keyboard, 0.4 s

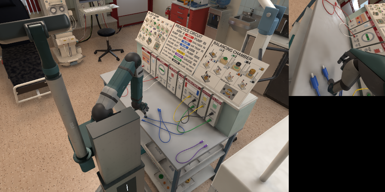R 21 1094 1091, 36 93 -5, 14 0 99, 39, tips 15 10 116, 15 84 116, 6 44 74. Base. Camera 1978, 0 64 77, 100 0 0

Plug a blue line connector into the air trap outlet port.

> a3 f12 w3
